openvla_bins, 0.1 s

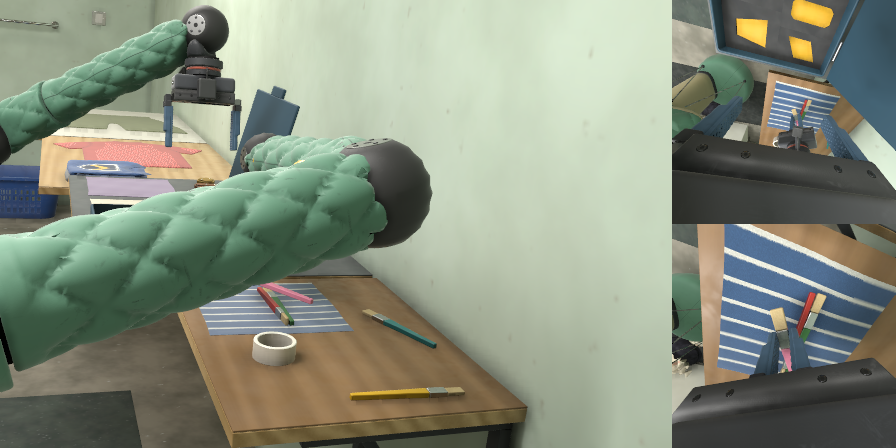R -138 92 1332, -10 97 24, 63 -12 76, 15. L -251 -152 1422, -4 100 5, 94 2 35, 110. Camera 476, 11 -96 -24

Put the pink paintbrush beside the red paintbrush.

128 127 133 127 141 131 31 128 128 128 128 128 128 255
